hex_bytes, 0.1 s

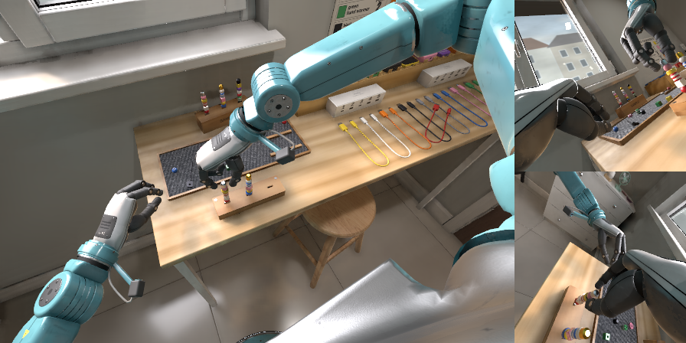R -71 425 289, 1 100 0, -99 1 -17, 12, tips 16 27 125, 15 66 126, 7 43 74. L -223 469 280, 32 59 74, 0 79 -62, 2, tips 15 -38 124, 21 -55 125, 4 -56 125. Base. Camera 524, 0 80 60, 100 0 0

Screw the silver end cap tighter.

7FE7FA7FE81A8016F2DF5800800800800800800800800800800800800800800800F9B800800800800800800800800800800800800
